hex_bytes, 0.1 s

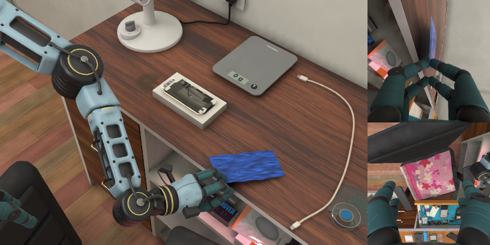R -257 480 203, 0 100 0, 67 0 75, 112, tips 19 -66 131, 19 66 131, -19 66 131, -19 -66 131. L 97 759 462, 86 31 41, 28 -95 13, 0, tips 19 8 129, 19 -5 128, -19 -5 128, -19 5 128. Camera 786, 1 76 65, 100 -1 0

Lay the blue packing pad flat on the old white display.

80080080080080080000080080080080080080080080080080080080080583C7E47EB7DD80EFFF800800800800800800800800800800800800
